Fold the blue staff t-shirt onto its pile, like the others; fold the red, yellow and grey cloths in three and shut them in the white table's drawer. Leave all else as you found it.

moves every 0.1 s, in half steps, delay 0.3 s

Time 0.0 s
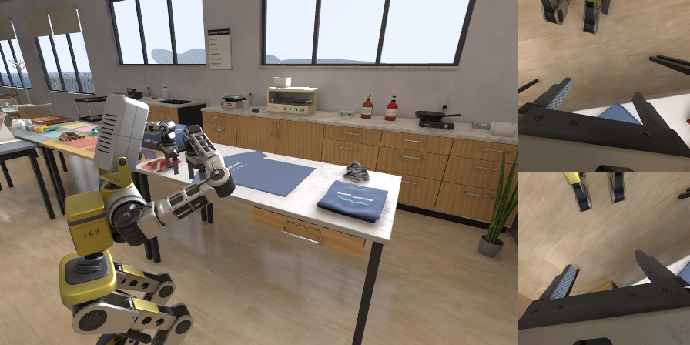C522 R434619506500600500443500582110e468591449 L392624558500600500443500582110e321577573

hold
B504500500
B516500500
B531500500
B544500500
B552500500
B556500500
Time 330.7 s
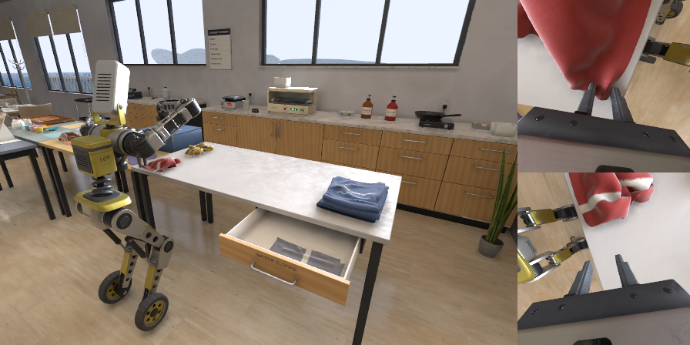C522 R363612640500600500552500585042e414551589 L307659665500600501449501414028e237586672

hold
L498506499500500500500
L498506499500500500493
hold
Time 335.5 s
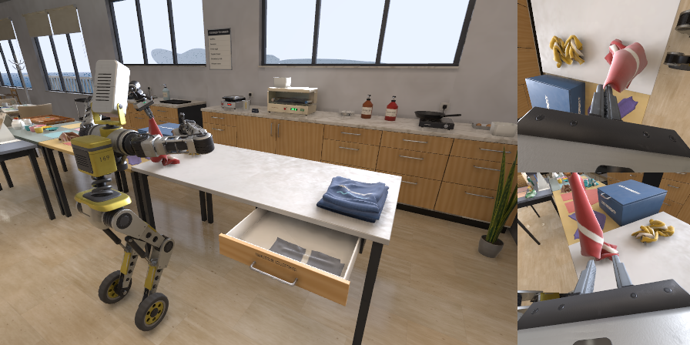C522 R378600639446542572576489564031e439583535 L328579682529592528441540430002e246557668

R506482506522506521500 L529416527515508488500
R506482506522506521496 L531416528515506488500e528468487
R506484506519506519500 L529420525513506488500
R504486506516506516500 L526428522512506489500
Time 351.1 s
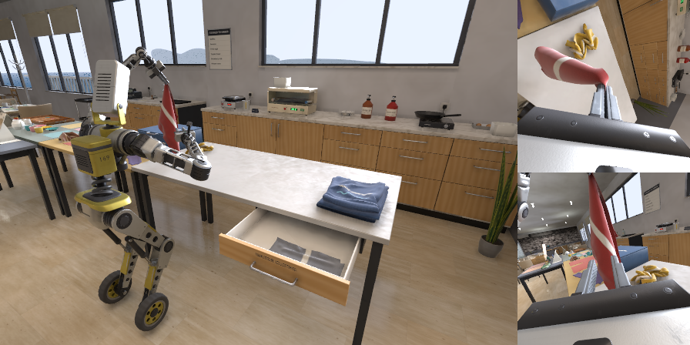C522 R382590643451482586587500549027e434612530 L357527690545578544580443519002e279532653

hold
hold
hold
hold
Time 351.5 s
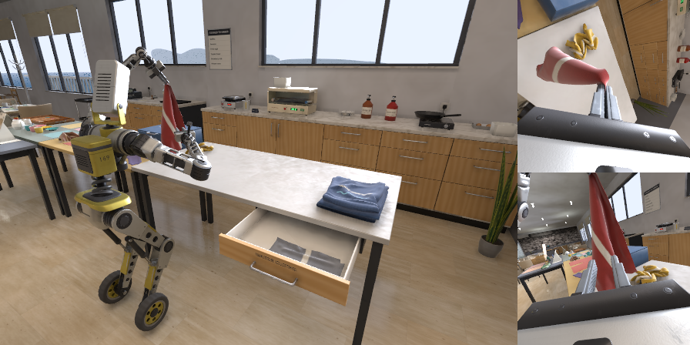C522 R382590643451482586587500549027e434612530 L357527690545578544580443519002e279532653

hold
hold
hold
hold
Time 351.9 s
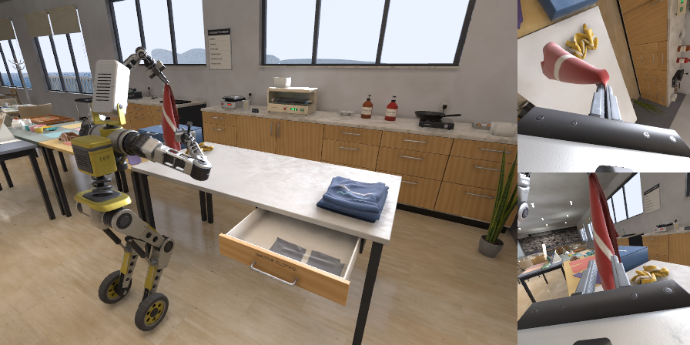C522 R382590643451482586587500549027e434612530 L357527690545578544580443519002e279532653

hold
hold
hold
hold
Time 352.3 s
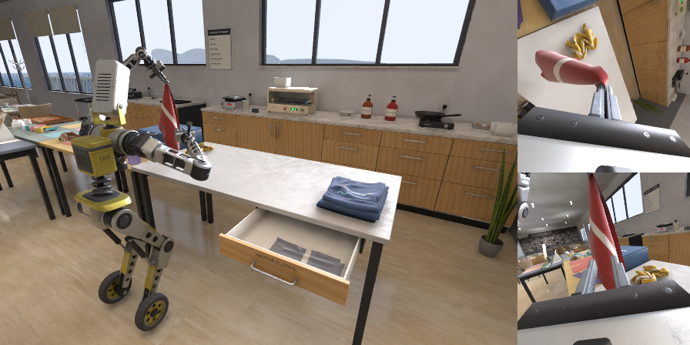C522 R382590643451482586587500549027e434612530 L357527690545578544580443519002e279532653

hold
hold
hold
hold
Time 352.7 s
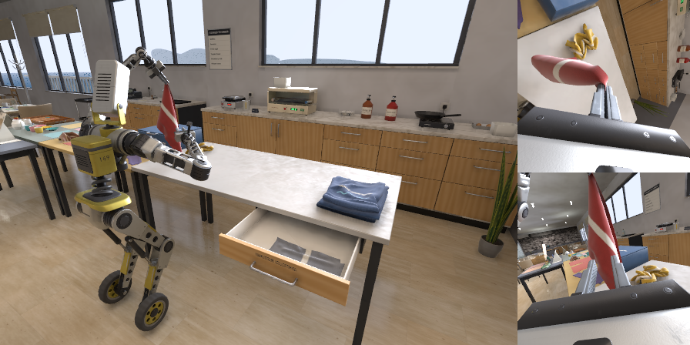C522 R382590643451482586587500549027e434612530 L357527690545578544580443519002e279532653

hold
hold
hold
hold
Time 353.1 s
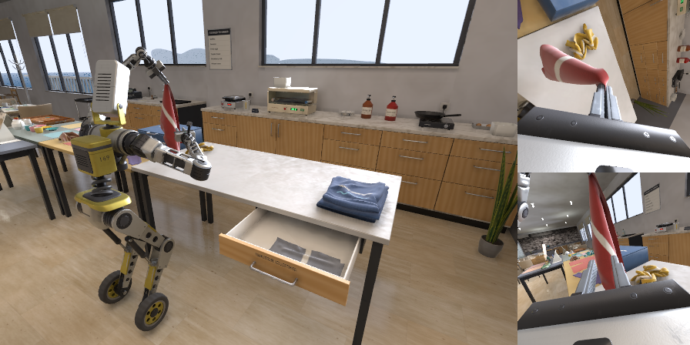C522 R382590643451482586587500549027e434612530 L357527690545578544580443519002e279532653

hold
hold
hold
hold
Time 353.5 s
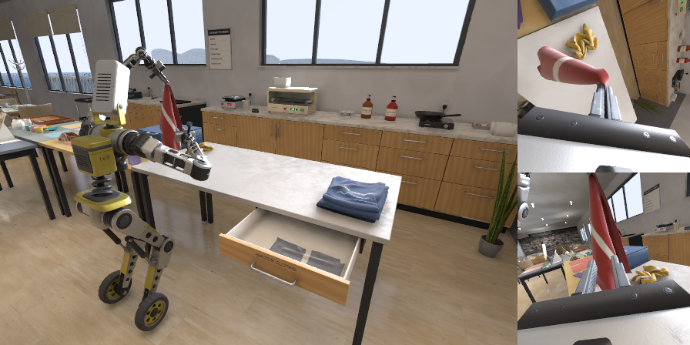C522 R382590643451482586587500549027e434612530 L357527690545578544580443519002e279532653

hold
hold
hold
hold
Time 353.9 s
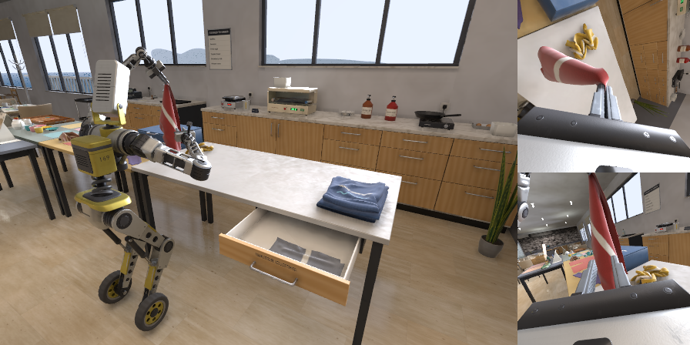C522 R382590643451482586587500549027e434612530 L357527690545578544580443519002e279532653

hold
hold
hold
hold
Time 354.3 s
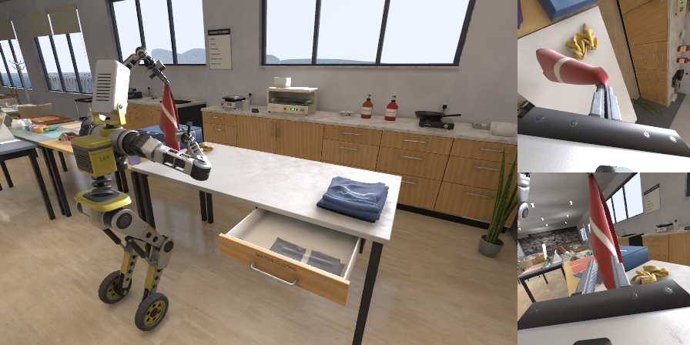C522 R382590643451482586587500549027e434612530 L357527690545578544580443519002e279532653

hold
hold
hold
hold
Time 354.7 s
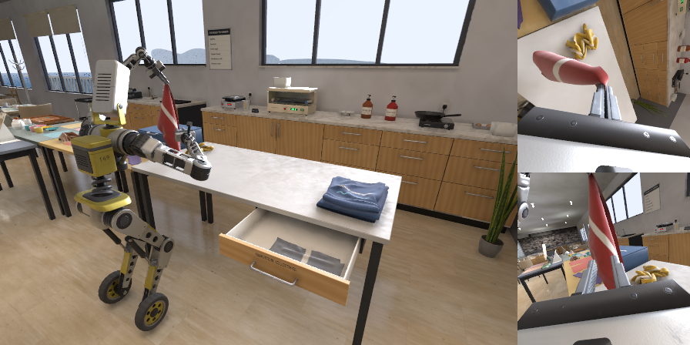C522 R382590643451482586587500549027e434612530 L357527690545578544580443519002e279532653

hold
hold
hold
hold
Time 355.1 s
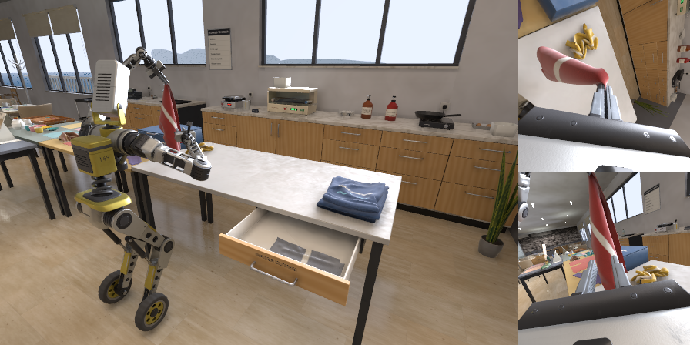C522 R382590643451482586587500549027e434612530 L357527690545578544580443519002e279532653

hold
hold
hold
hold
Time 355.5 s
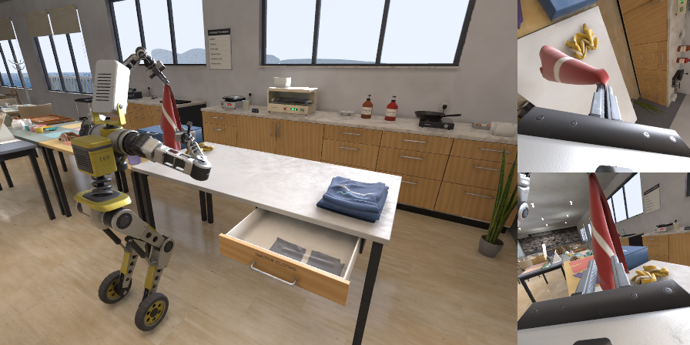C522 R382590643451482586587500549027e434612530 L357527690545578544580443519002e279532653

hold
hold
hold
hold
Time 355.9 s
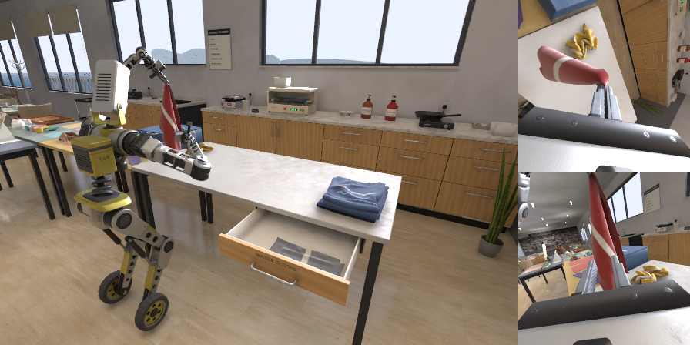C522 R382590643451482586587500549027e434612530 L357527690545578544580443519002e279532653

hold
hold
hold
hold
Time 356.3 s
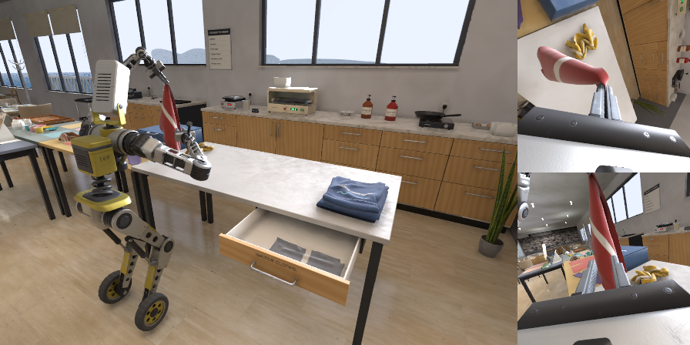C522 R382590643451482586587500549027e434612530 L357527690545578544580443519002e279532653

hold
hold
hold
hold
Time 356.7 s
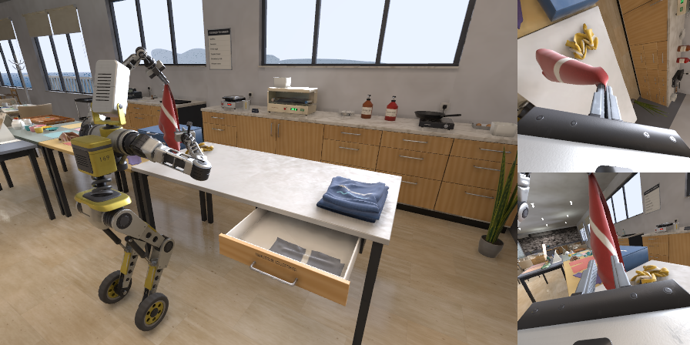C522 R382590643451482586587500549027e434612530 L357527690545578544580443519002e279532653

hold
hold
hold
hold
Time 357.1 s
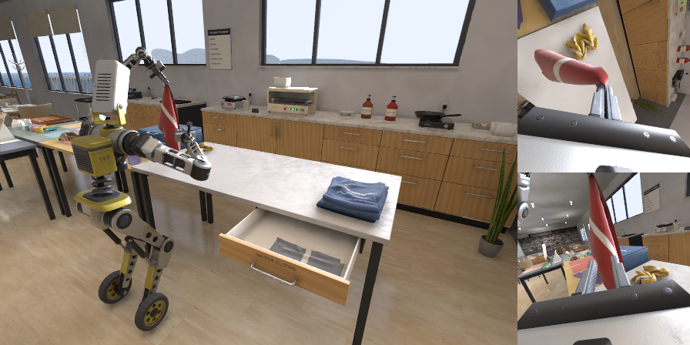C522 R382590643451482586587500549027e434612530 L357527690545578544580443519002e279532653

hold
hold
hold
hold
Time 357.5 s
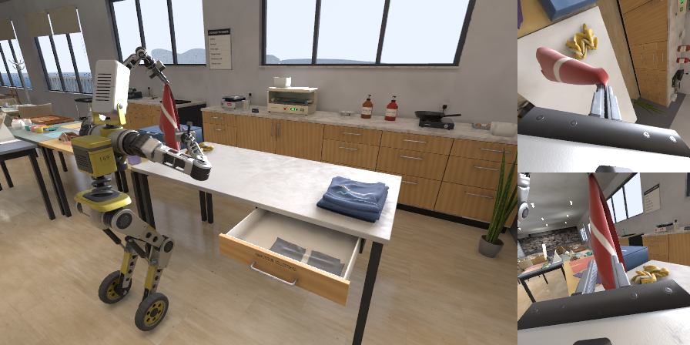C522 R382590643451482586587500549027e434612530 L357527690545578544580443519002e279532653

hold
hold
hold
hold
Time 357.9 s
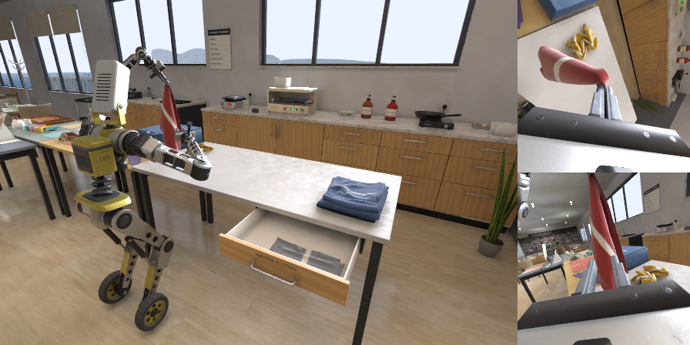C522 R382590643451482586587500549027e434612530 L357527690545578544580443519002e279532653

hold
R502498501 L501500498500504500500
R506498502500498500500 L501500496500510500500
R509498505 L501500492500516500500
R508496507498496499500 L501502490500520500500
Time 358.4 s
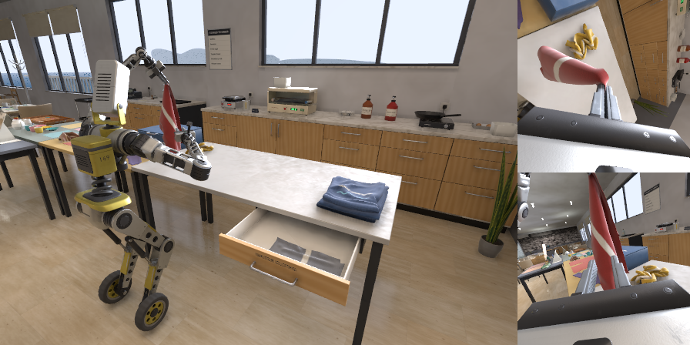C522 R382590643451482586587500549027e434612530 L357527690545578544580443519002e279532653

R508496507 L501502490498520499500
R511496506500498500500 L501502490499520497500
R509498505500496500500 L501502490501522498500
R509498505500496500500 L501502490500522500500
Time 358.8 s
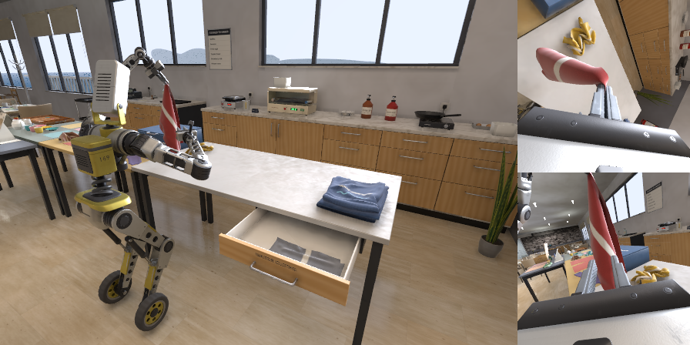C522 R383589644449483585586500551027e434612531 L357527688550578538582443508002e278533654

R509496505500496500500 L501502490500522500500
R511496506 L502502488500522500500
R508496507500498500500 L501500490500522500500
R508498507500496500500 L501500490500522500500
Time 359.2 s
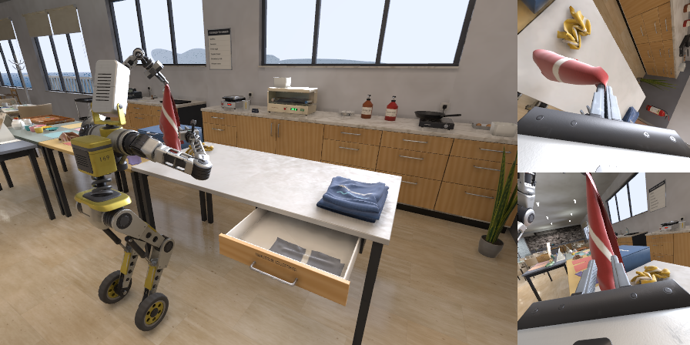C522 R386588646447483583584500554027e434612532 L357528686556577529582442495002e276535657

R509498505 L503502491500520500500
R509496505500498500500 L503502491501520498500
R507496505500496500500 L502502488501522498500
R506496506 L500502489500522500500
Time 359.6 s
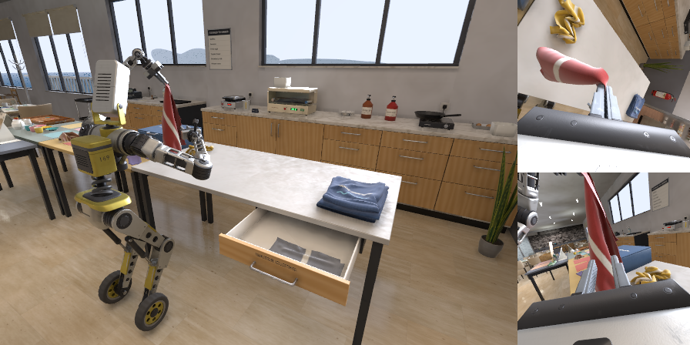C522 R388588647445483582583500556027e435613534 L358528683560577519580443481002e276537658

R508496507500498500500 L501502490500522500500
R509498505498496499500 L501502490500522500500
R509498505498496499500 L501500490500520500500
R507496505500496500500 L501502490500520500500
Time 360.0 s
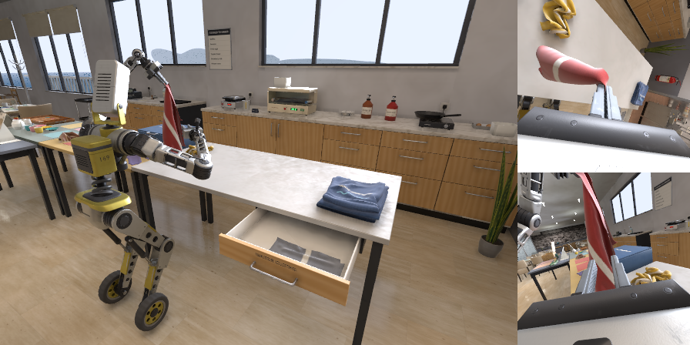C522 R389587648443483581582500557027e435613535 L358529681563577509575442469002e276539660

R507496505 L502502488500522500500
R506496506500498500500 L502502488500522500500
R506498506500496500500 L503502491500520500500
R507498505 L501502490500522500500
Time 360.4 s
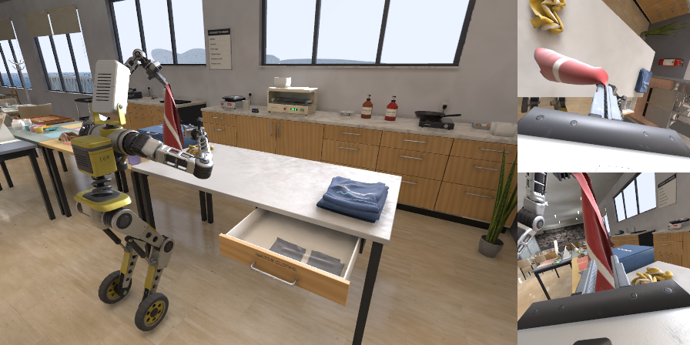C522 R391586649441484579580500560027e435613537 L358529679564577499569442457002e278540661

R507496505500498500500 L501502490501522498500
R507496505500496500500 L501500490501520498500
R504498506 L501500492500520500500
R504498506500498500500 L503502492500518500500
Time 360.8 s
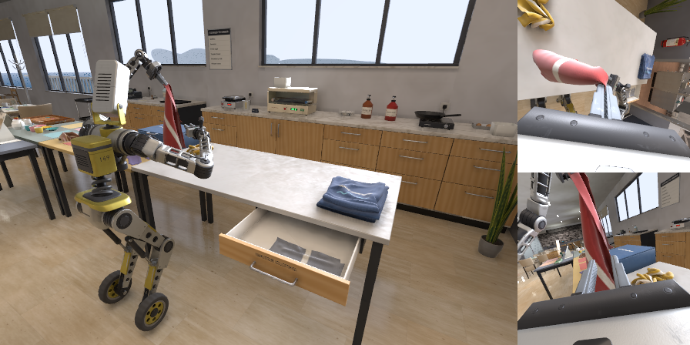C522 R392586651439484578579500562027e435613539 L359529676563577488561442446002e280541661

R505498504 L503502492500512500500
L500500494500508500500
R502498501500498500500 L499500497500506500500
hold
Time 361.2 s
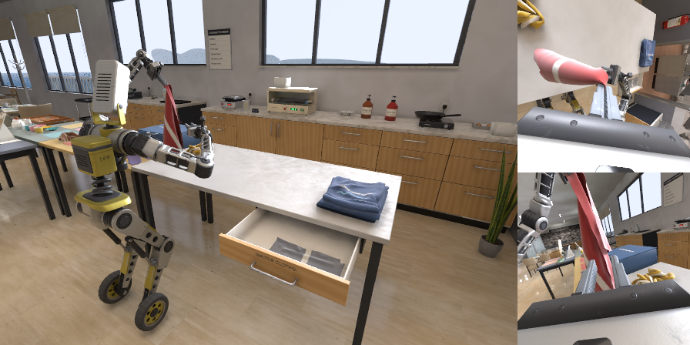C522 R394585652438484576577500563027e435614541 L359530674561576479552442438002e284541661

hold
hold
hold
hold
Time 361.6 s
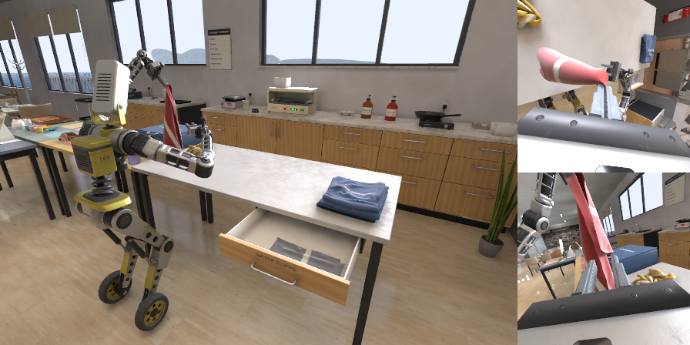C522 R394585652437484576577500564027e435613541 L359530674560577477550442436002e285541661

hold
hold
hold
hold
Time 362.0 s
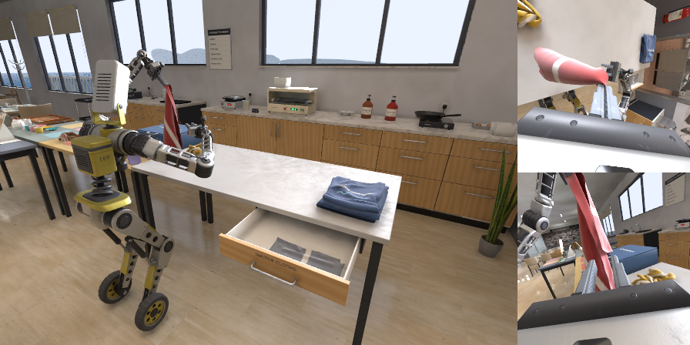C522 R394585652437484576577500564027e435613541 L359530674560577477550442436002e285541661

hold
hold
hold
hold
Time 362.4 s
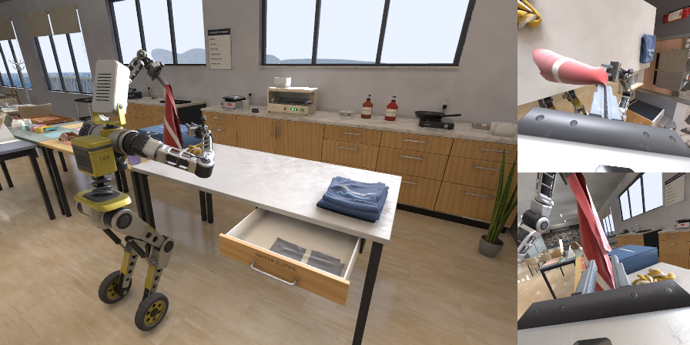C522 R394585652437484576577500564027e435613541 L359530674560577477550442436002e285541661

hold
hold
hold
hold
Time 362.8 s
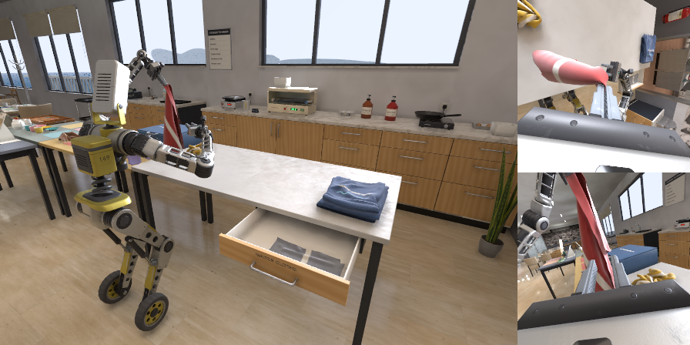C522 R394585652437484576577500564027e435613541 L359530674560577477550442436002e285541661

hold
hold
hold
hold
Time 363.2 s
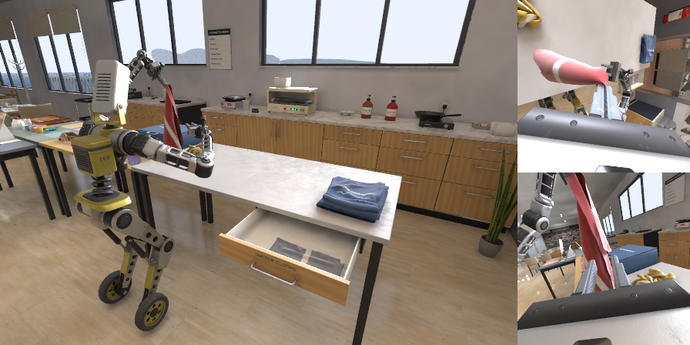C522 R394585652437484576577500564027e435613541 L359530674560577477550442436002e285541661

hold
hold
hold
hold
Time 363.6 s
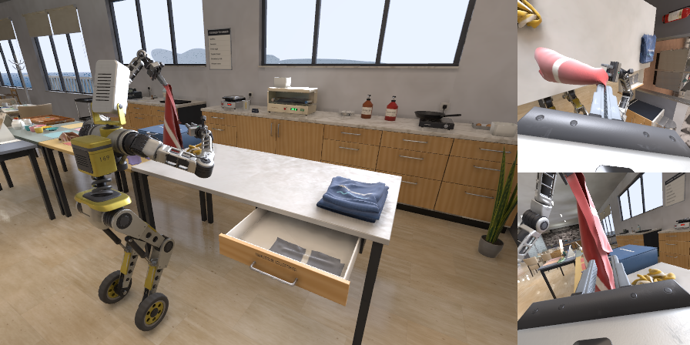C522 R394585652437484576577500564027e435613541 L359530674560577477550442436002e285541661

hold
R491502507499506497500
R482502515497512497500
R475500523496516499500
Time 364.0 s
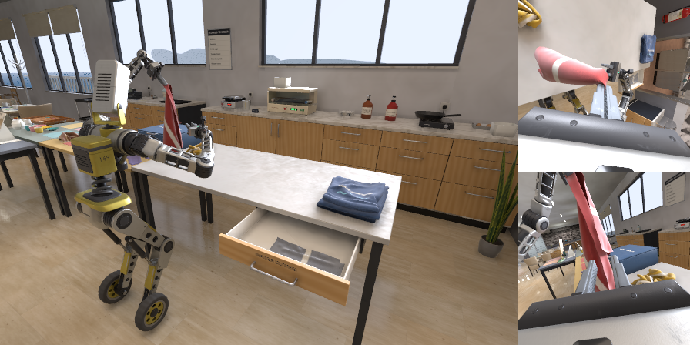C522 R394585652437484576577500564027e435613541 L359530674560577477550442436002e285541661

R471502528496520499505
R469502527496520499500
R472502524496518499500
R473500522497518497500
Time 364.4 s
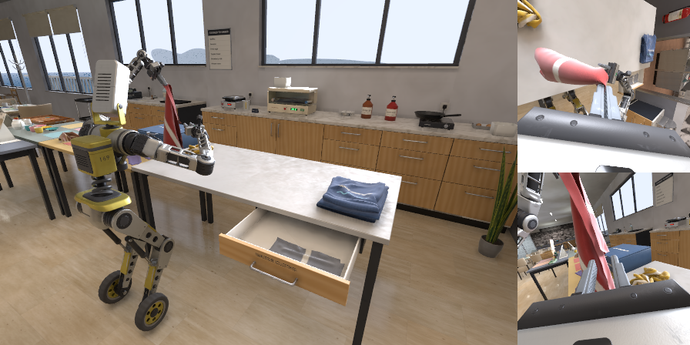C522 R390585656444487582583500556027e436611542 L359530674560577477550442436002e285541661

R476500521497518497500e509416529
R481502519496516499500e503440529 Le500502500
R486506516496512499503e500458523
R492504510e498474516
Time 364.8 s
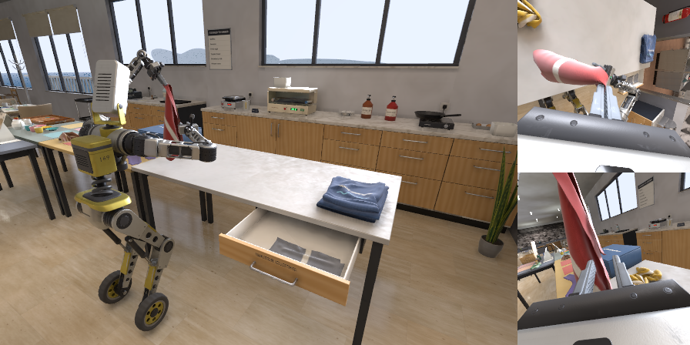C522 R383585662456489589590500544032e440597547 L359530674560577477550442436002e285541661

R495500502498502499495e501490504
Re500496500
R500502500500500500500
hold
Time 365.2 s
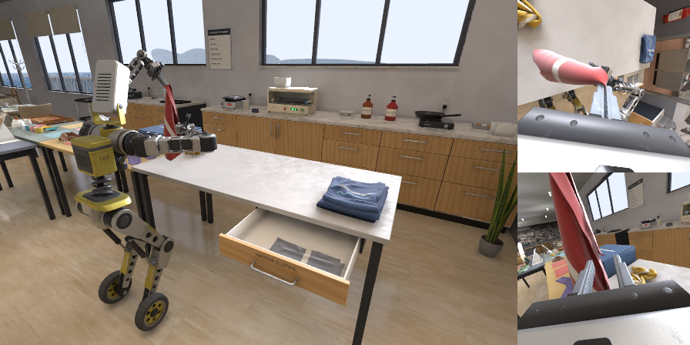C522 R381586665463491593593500537035e440587553 L359530674560577477550442436002e285541661

R500500500
hold
hold
hold
